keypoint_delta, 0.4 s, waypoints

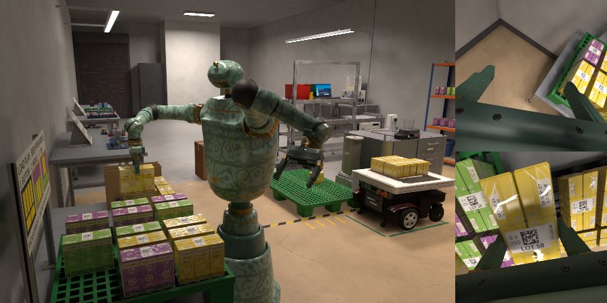R -451 450 1610, 0 100 -1, -37 1 93, 75. L 207 323 1032, -51 66 -55, -73 0 68, 110. Base. Camera 838, 0 22 98, 100 0 0

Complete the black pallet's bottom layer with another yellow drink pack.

R501621547497501512506500490 L501500500 B500500500
